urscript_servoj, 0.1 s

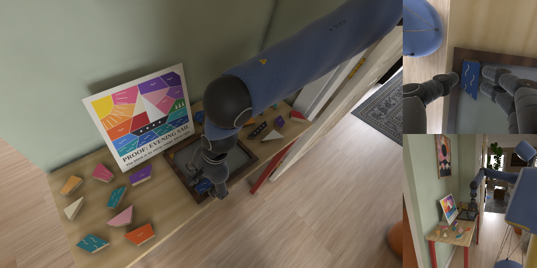R joints 100 10 -107 121 -72 -2 173, 537 101 39, 2 3 -100, 89 45 3, 38, tips 0 -31 176, 15 30 179, -15 29 178. Torso joints 680. Base. Camera 308 216 629, 57 -21 -80, -26 -96 7
servoj([1.7395, 0.1818, -1.8641, 2.1146, -1.2482, -0.0266, 3.0177])
rq_move(191)
set_thumb([0.000, -0.031, 0.176])
set_index([0.015, 0.030, 0.179])
set_middle([-0.015, 0.029, 0.178])
set_torso([0.680])
set_base([0.000, 0.000, 0.0000])

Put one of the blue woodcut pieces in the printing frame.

servoj([1.7482, 0.1860, -1.8543, 2.1214, -1.2537, -0.0177, 3.0217])
rq_move(186)
set_thumb([0.000, -0.034, 0.177])
